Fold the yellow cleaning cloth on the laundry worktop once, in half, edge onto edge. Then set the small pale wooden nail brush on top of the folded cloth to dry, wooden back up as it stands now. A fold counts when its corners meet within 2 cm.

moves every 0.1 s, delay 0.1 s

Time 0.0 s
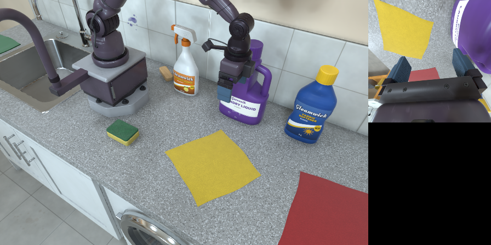C545 R534619403500600500554500584094e477533435

hold
R498505495500503500500
R495514488500507500492
R492522481500511500500
R490527476500514500495
R489529473500516500500
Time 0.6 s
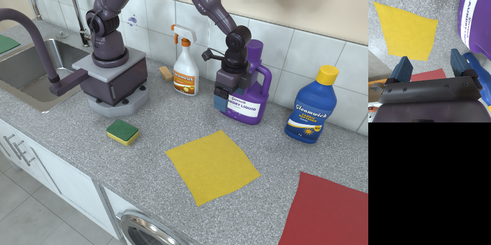C545 R532626397500600500564500577081e479535432

R489530473500516500493
R489531473500516500500
R489532474500515500500
R489535475500513500500
R491537477500510500500
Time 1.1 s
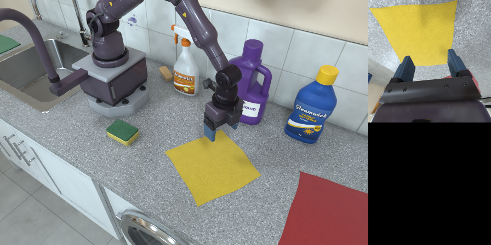C545 R526644382500600501584500554074e483546422

R493534482499507500500
R495529488
R497520494
R499508497500500500500
hold
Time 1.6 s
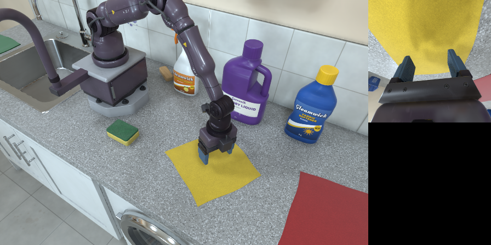C545 R523659375500600500588500547074e487558414

R500499500
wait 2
R500509500
R499517499
R499519499500501500500
R499517500
